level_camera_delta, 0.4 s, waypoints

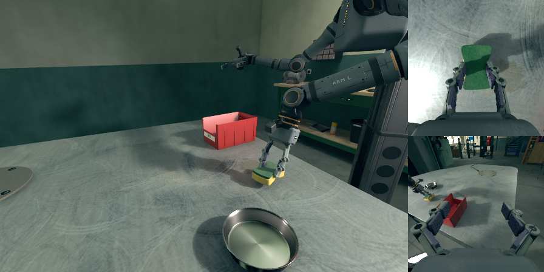R 156 7 1243, -66 21 -72, -72 6 69, 106. L 203 316 537, -32 94 -14, -62 -9 78, 43. Camera 367, -1 35 94, 100 4 0

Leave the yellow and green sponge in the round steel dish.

R500501501500500499500 L430460410499481499498
